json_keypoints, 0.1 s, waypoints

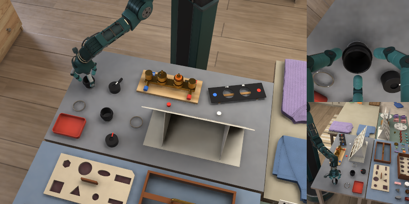R 526 -17 54, 0 0 -100, -79 61 0, 63, tips 0 -40 152, 35 20 152, -34 20 152. Base. Camera 807 928 1321, -30 -43 -85, -79 61 -3
{"arm": {"points": [525.8, -17.1, 174.3, 558.7, -42.4, 54.3, 493.0, 8.1, 54.2], "thumb": [0.0, -40.0, 152.2], "index": [34.6, 20.0, 152.3], "middle": [-34.0, 19.6, 152.3]}, "base": [0.0, 0.0, 0.000]}

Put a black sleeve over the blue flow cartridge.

{"arm": {"points": [525.8, -17.0, 170.8, 558.6, -42.2, 50.9, 493.3, 7.9, 50.7], "thumb": [0.0, -40.3, 152.2], "index": [34.8, 20.0, 152.3], "middle": [-33.4, 19.1, 152.2]}}
